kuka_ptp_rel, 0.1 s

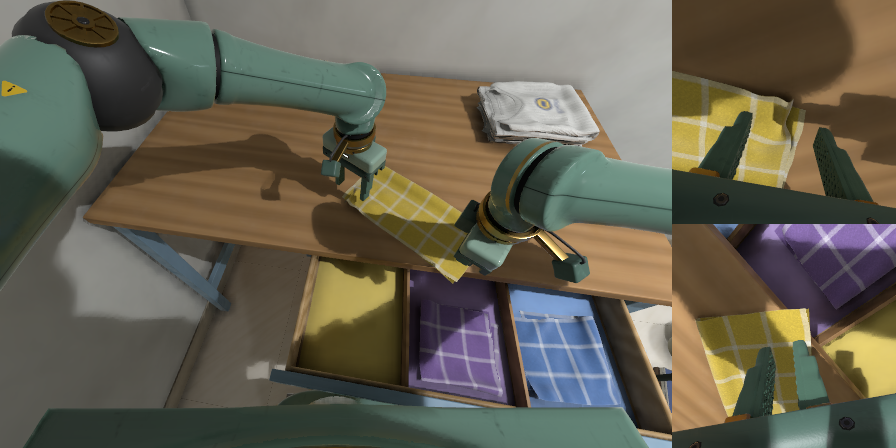R joints 80 56 -81 139 108 -120 69, 379 -221 868, 15 -9 -99, -78 60 -17, 18. L joints 108 -3 -119 66 130 -76 44, 549 -35 838, 2 -2 -100, 66 75 0, 56. Torso joints 254. Base. Head 0 57. Camera 172 -1 1274, 54 0 -84, 0 -100 0

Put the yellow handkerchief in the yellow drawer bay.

R: PTP_REL {A1 -0.16, A2 0.08, A3 0.14, A4 -0.21, A5 -0.06, A6 0.19, A7 -0.41}
R: GRIP(35.8)
L: PTP_REL {A1 0.01, A2 -0.07, A3 0.04, A4 -0.06, A5 0.09, A6 -0.09, A7 0.00}
L: GRIP(35.6)
